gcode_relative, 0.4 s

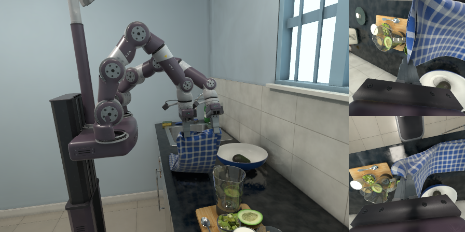R 377 -129 1202, 0 1 -100, 0 100 1, 4. L 518 -120 1199, 0 -43 -90, 0 90 -43, 4. Camera 213 -1038 1513, 12 96 -24, 99 -14 -6

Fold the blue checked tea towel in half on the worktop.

T1 G91 G1 X3.4 Y-11.8 Z8.9 A0.0 B0.0 C0.0 S0.0
T2 G91 G1 X3.6 Y-10.0 Z7.9 A0.0 B0.0 C0.0 S0.0
